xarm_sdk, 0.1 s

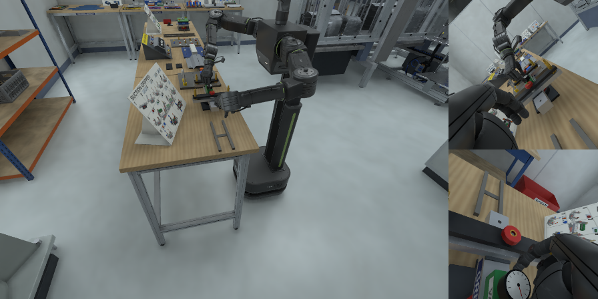R 447 -28 1013, -3 1 -100, 50 86 0, 14, tips 2 22 104, 22 59 105, 5 37 59, -8 34 53, -18 33 48. L 445 356 1070, -1 -34 -94, -1 94 -34, 52, tips 13 -7 105, 20 -71 106, 6 -72 105, -9 -34 55, -18 -33 50. Base. Camera 655 1177 1595, -19 -71 -67, -97 24 2
right.set_servo_cartesian([446.7, -28.2, 1012.7, -179.9, -1.7, 149.7])
right.set_gripper_position(146)
right.move_thumb(1.7, 21.6, 104.5)
right.move_index(22.0, 58.9, 105.3)
right.move_middle(5.3, 37.1, 58.5)
right.move_ring(-7.7, 34.0, 53.2)
right.move_little(-18.0, 33.5, 48.0)
left.set_servo_cartesian([445.4, 355.5, 1069.8, -160.0, -0.4, -179.8])
left.set_gripper_position(548)
left.move_thumb(12.6, -7.0, 104.7)
left.move_index(19.7, -71.4, 105.6)
left.move_middle(5.8, -71.7, 105.4)
left.move_ring(-8.8, -34.2, 55.5)
left.move_little(-17.6, -33.0, 49.8)
base.move(0.0, 0.0, 0.0)

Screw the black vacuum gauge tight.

right.set_servo_cartesian([446.4, -28.8, 1012.9, -179.8, -1.6, 149.6])
right.set_gripper_position(9)
right.move_thumb(13.7, 28.6, 102.5)
right.move_index(14.0, 49.9, 103.3)
right.move_middle(5.3, 37.1, 58.6)
right.move_ring(-7.7, 34.0, 53.3)
right.move_little(-17.9, 33.4, 48.1)
left.set_servo_cartesian([445.3, 355.3, 1070.0, -160.1, -0.4, -179.8])
left.set_gripper_position(550)
left.move_thumb(12.7, -6.6, 104.7)
left.move_index(19.7, -71.6, 105.6)
left.move_middle(5.8, -71.8, 105.4)
left.move_little(-17.4, -33.0, 49.8)
base.move(-0.1, -0.1, 0.0)
